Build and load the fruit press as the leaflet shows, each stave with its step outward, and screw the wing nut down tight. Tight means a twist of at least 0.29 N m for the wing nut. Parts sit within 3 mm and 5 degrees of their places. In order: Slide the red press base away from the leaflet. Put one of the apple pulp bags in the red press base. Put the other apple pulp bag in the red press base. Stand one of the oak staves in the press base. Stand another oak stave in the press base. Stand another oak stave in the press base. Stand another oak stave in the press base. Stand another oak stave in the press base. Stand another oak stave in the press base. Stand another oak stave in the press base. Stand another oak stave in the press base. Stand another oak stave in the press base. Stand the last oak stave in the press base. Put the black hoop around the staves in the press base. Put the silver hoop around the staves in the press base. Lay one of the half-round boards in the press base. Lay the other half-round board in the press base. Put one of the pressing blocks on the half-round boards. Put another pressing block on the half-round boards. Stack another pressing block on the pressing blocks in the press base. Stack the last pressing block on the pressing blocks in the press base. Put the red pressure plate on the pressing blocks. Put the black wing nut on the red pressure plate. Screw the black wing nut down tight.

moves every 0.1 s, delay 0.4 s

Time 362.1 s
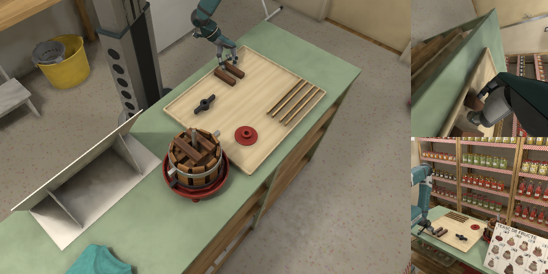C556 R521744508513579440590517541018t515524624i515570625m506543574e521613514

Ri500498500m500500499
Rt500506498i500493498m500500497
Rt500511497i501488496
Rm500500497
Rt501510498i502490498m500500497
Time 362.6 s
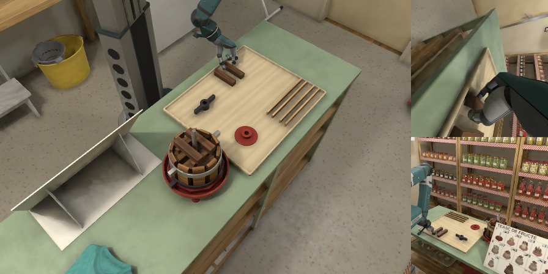C556 R521744508513579440590517541015t515526624i516568626m506543574e521613514

Rm500500497
Rm500500497
Rt501511498i501489497m500500497
R500499500
R500494500m500500497
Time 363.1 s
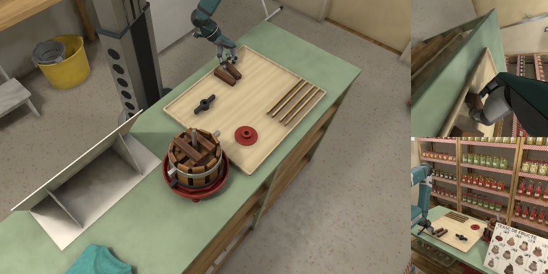C556 R521744508513579440590517541010t515529623i516564625m506543569e521613514

R499488500
R499480500
R500474500t501511497i502488497m500501498
R501467500
R502463498500501500500
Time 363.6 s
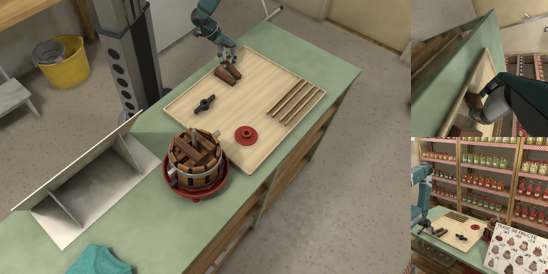C556 R520741508513579440590517541010t515529624i516564625m507544565e521611514

R500461486501505500500
R497462472502511499500
R495463457502516499500
R494465447503520499500
R495468440503521498500
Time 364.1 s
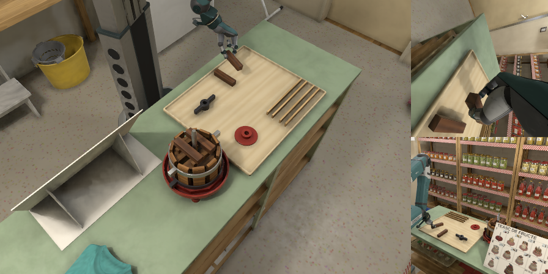C556 R521725506512579440591516539010t516529624i516564625m507545563e515592514

R495471437503521498500
R495474436503520498500
R494476436503519498500
R493478437503518497500
R492480438503518497500
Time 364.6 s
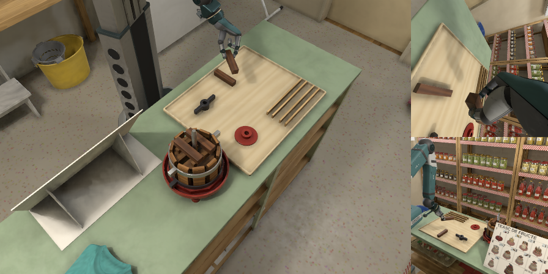C556 R518708481495582443599512508010t516529624i516564625m507545563e495570503

R490482437502517497500
R490482436502516497500
R491479436502515497500
R492476436502514497500
R491476437502513497500
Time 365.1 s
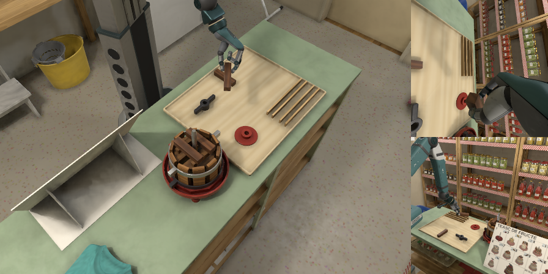C556 R515697450482586453597508477010t516529624i516564625m507545563e480563497

R489477439502513497500
R488478438502512497500
R488479437501512497500
R489481437501511496500
R490482438501511496500
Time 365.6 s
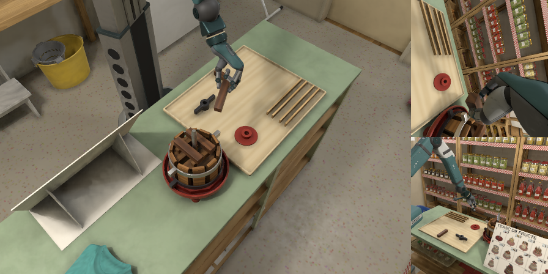C556 R510686418476589462588504454010t516529624i516564625m507545563e471563491

R489487444501510496500
R487495453501509497500
R487509471501506498500
R488520487500504499500
R491523500
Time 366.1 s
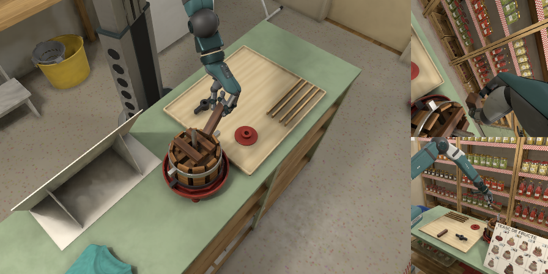C556 R505676387474592470577501437010t516529624i516564625m507545563e467571481

R494519505
R498511504
R499504502
hold
hold
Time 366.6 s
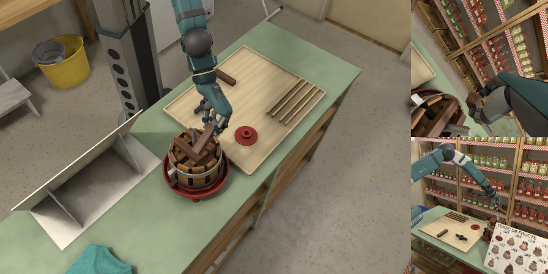C556 R500684380474593473573501432010t516529624i516564625m507545563e466578475

R498502499504503499500
R496504498509506499500
R496506498511507499500t502511497
R497507499510506499500
R498509501506504499500
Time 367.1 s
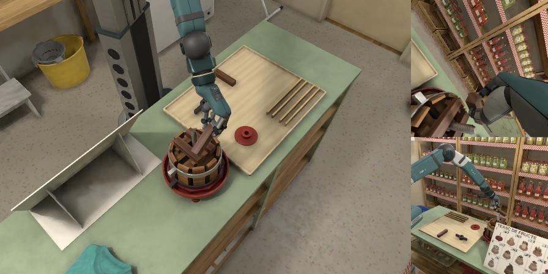C556 R499686381474593475572501431010t516529624i516564625m507545563e466578475

R498510501
R499512501
R499513501500500500500
R499512501
R499511500
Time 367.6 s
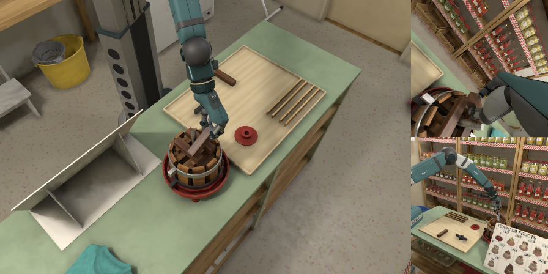C556 R498690381474596490566510425010t516529624i516564625m507545563e466583472

R499511501
R500510500
R501508500
R501507500
hold
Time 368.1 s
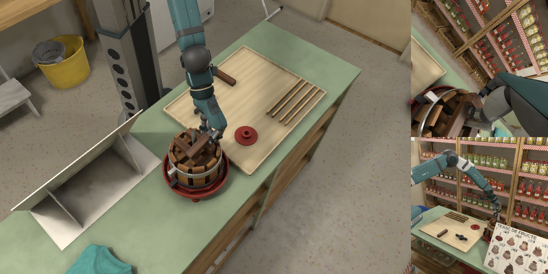C556 R497696381474596490566510425010t516529624i516564625m507545563e467586470

hold
hold
R500500500
R499498500
R499499499
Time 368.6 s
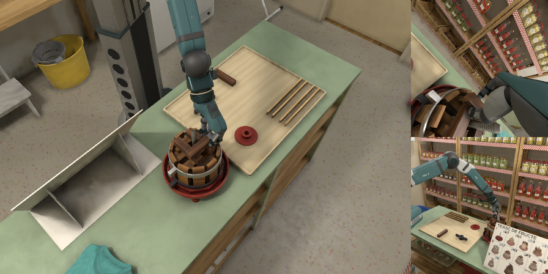C556 R498699381474596490566510425010t517529624i516563625m507545563e467588469

R499500498
hold
R500501499t500509498i500492498
Rt500503499i500497499
Rt500499500i500501500
Rt500497500i501503500
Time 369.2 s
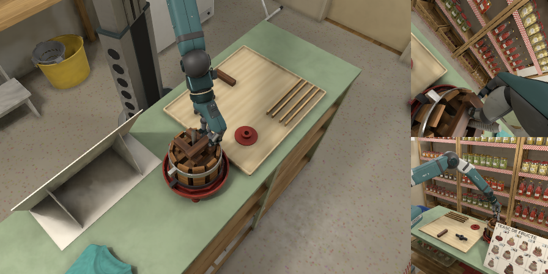C556 R497699381474596490566510425010t517529624i516563625m507545563e467588469

Rt500495500i501505500
Rt499495500i500506500m500499505
Rt499497500i499504500m500500506
Rm500500506
Rm500500506
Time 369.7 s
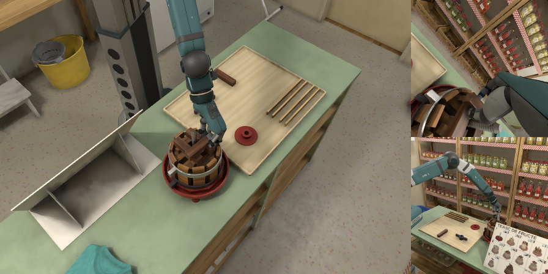C556 R497699381474596490566510425014t516527624i516566625m507544563e467588469

hold
hold
R500491500m500500502
R500482500
R500471502500499500500
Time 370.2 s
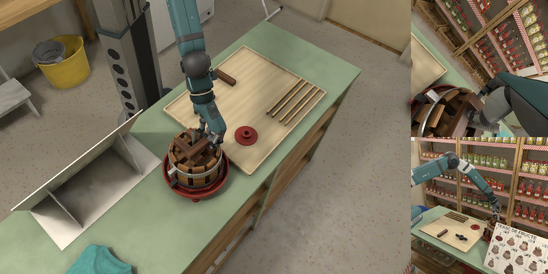C556 R497699381474596490566510425020t516523624i515571625m507544572e467588469

R500467507499498501500
R503474521498495502500
R506487538498492503500
R508502553497488504500
R508512562495485505500t500499500
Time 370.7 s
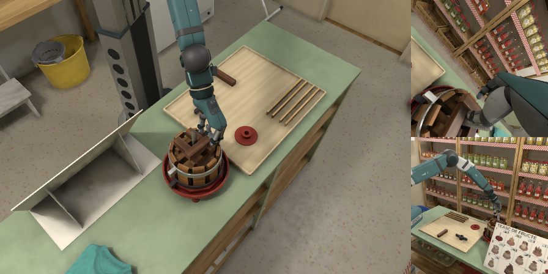C556 R497690381474596489566510426020t516523624i515571625m507543574e466581473

R509517569495483505500
R510519572495483505500i500501500
R510521572495482505500
R510524571494482505500t500498500i500502500
R508526571494481505500
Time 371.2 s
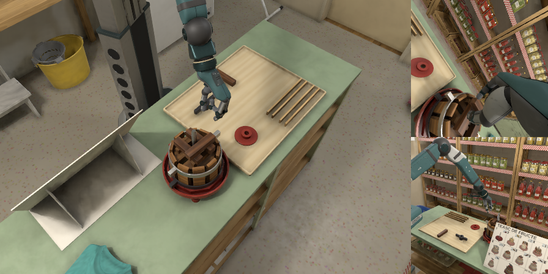C556 R500688404471593477579510439020t515523624i515571625m507543574e468567484

R507526570494480505500i500502500
R508524569493479504500
R509523567493478504500t500499500
R509525566493477504500
R508529566493477504500
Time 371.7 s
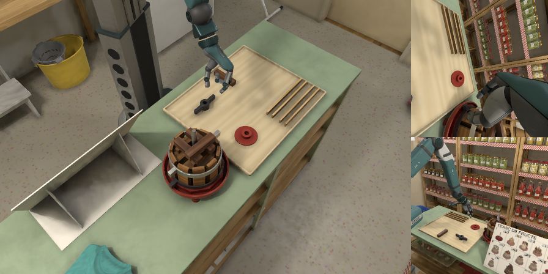C556 R504700440474587458594512467023t515521624i515573625m507544574e476565491

R508530567493475503500
R507530567493475502500
R505533560493477501500
R503536548495481501500
R503536531497487501500
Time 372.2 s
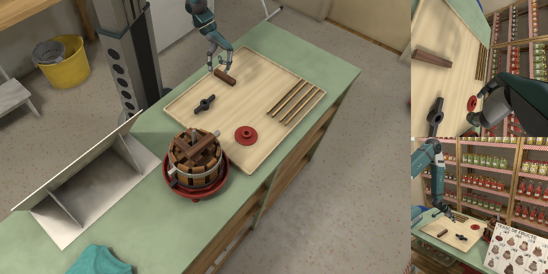C556 R508712473489578439598517504024t515520624i515574625m507544574e496578495

R503533517499493500500
R501528508
R500522503
R500512501
hold
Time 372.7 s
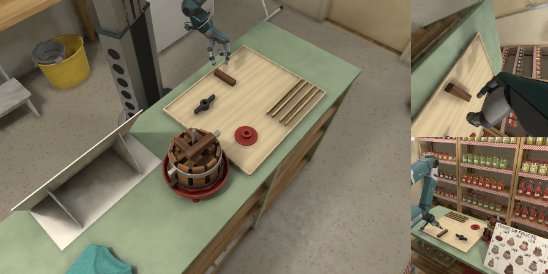C556 R511729496509572431592522534024t515520624i515574625m507544574e514604502

hold
hold
R500508500499499500500
R500516500499499499500i500499500
R499518501t500505499i500495499m500500499
